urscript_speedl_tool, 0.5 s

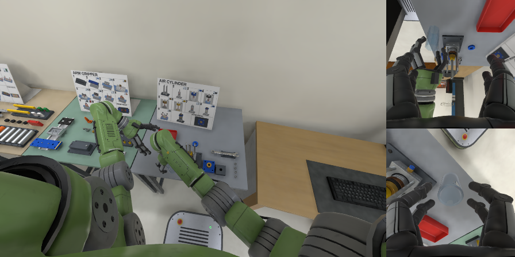R -124 738 292, 0 100 0, -80 0 -60, 65, tips 18 -40 147, 18 40 146, -18 41 147, -18 -40 146. L -216 627 379, 64 76 -10, 15 0 99, 126, tips 18 74 147, 18 -74 147, -18 -74 147, -18 74 147. Base. Camera 829, 0 81 59, 100 0 0

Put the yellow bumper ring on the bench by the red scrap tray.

speedl(in_tool([0.022, -0.010, -0.108, 0.00, 0.00, -0.05]), a=5) # right
rq_move(123) # right
set_thumb([0.000, 0.000, 0.000]) # right
set_index([0.000, 0.000, 0.000]) # right
set_middle([0.000, 0.000, 0.000]) # right
set_ring([0.000, 0.000, 0.000]) # right
speedl(in_tool([0.000, 0.000, 0.000, 0.00, 0.00, 0.00]), a=5) # left
rq_move(0) # left
set_thumb([0.000, 0.000, 0.000]) # left
set_index([0.000, 0.000, 0.000]) # left
set_middle([0.000, 0.000, 0.000]) # left
set_ring([0.000, 0.000, 0.000]) # left
set_base([0.000, 0.000, 0.000])
